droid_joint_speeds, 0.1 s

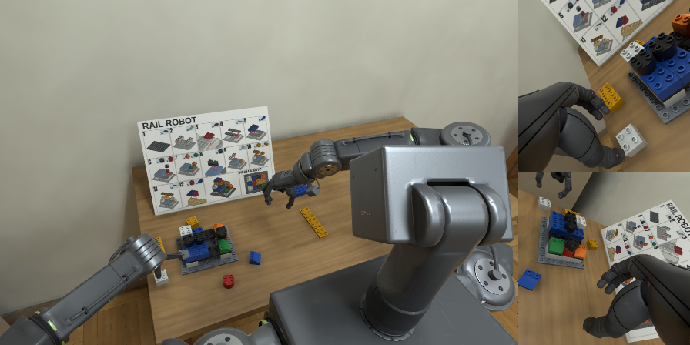R joints 110 42 -111 115 83 -43 28, 488 -58 155, 0 -1 -100, 64 77 -1, 41, tips 13 13 105, 20 66 105, 5 67 105, -8 34 55, -18 33 50. L joints 74 78 -89 129 44 -61 65, 459 291 66, 0 0 -100, -100 -4 0, 47, tips 12 -9 104, 20 -69 105, 6 -69 105, -9 -34 55, -18 -32 50. Torso joints 640. Base. Camera -69 241 789, 71 -29 -64, -35 -94 4

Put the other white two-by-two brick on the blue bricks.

[0.00, 0.00, 0.00, 0.00, 0.00, 0.00, 0.00, 0.49, 0.000, 0.000, 0.000, 0.000, 0.000, 0.000, 0.000, 0.000, 0.000, 0.000, 0.000, 0.000, 0.000, 0.000, 0.000, -0.01, 0.01, 0.00, -0.04, 0.06, 0.09, -0.06, 0.41, 0.000, 0.000, 0.000, 0.000, 0.000, 0.000, 0.000, 0.000, 0.000, 0.000, 0.000, 0.000, 0.000, 0.000, 0.000, 0.000, 0.000, 0.000, 0.00]
